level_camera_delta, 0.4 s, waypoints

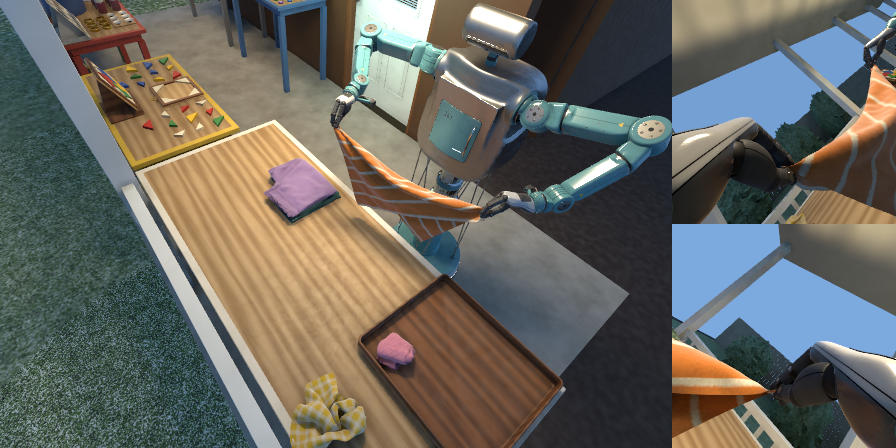R 28 786 1142, -36 70 -62, -35 -72 -60, 0, tips 15 49 123, 23 52 126, 5 44 122. L 504 816 732, -71 69 -10, 69 72 10, 0, tips 12 -38 125, 21 -48 125, 9 -50 127. Base. Camera 1970, 3 77 64, 100 -4 0

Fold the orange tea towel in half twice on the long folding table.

R512534502498500502500t503523488i495479489m499499499 L526569520500501500501t506470486i497516493m496512495 B499501500
